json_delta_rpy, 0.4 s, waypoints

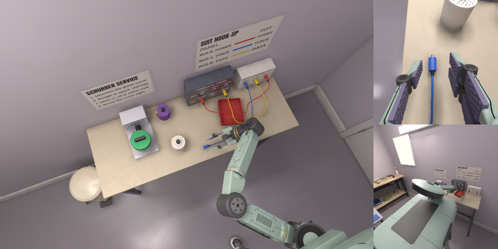R 776 116 72, 20 68 -70, 98 -15 14, 43. Base. Camera 579 373 1268, 28 -14 -95, -45 -89 0

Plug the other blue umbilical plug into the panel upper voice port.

{"arm": {"position": {"x": 2.9, "y": 14.1, "z": -43.8}, "rotation": {"roll": 0.0, "pitch": 0.0, "yaw": 0.5}, "grip": 0.26}, "base": {"forward": 0.1, "left": -0.1, "turn_left": 0.0}}
